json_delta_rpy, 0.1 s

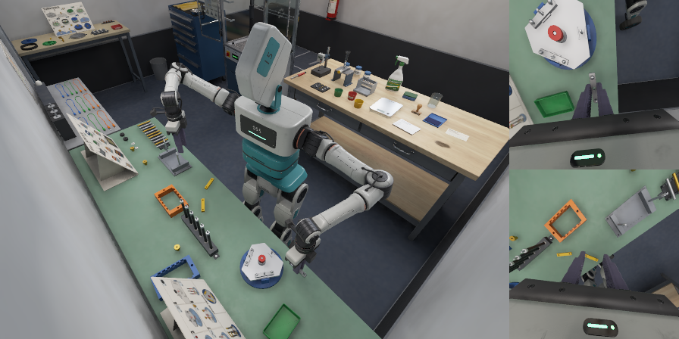R 354 -295 1110, 0 0 -100, -83 -56 0, 43. L 429 441 958, 1 1 -100, -99 15 -1, 13. Base. Camera 874 599 1935, -54 -45 -71, -64 76 0

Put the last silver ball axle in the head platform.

{"left": {"position": {"x": -1.7, "y": -23.6, "z": 2.2}, "rotation": {"roll": 0.0, "pitch": 0.0, "yaw": -0.4}, "grip": 0.00}}
